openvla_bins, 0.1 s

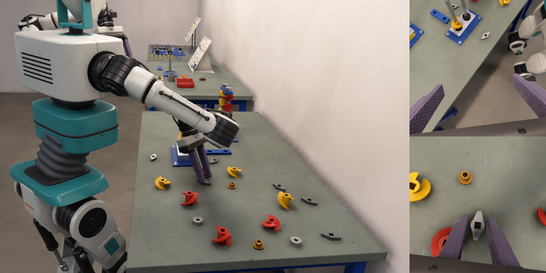R 1 148 1260, 31 94 12, -55 28 -79, 35. L -379 -317 1516, 29 95 9, -62 26 -74, 128. Base. Camera 629, 5 -93 -37

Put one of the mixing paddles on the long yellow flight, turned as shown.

128 131 129 128 128 128 69 128 128 128 128 128 128 255 128 128 128
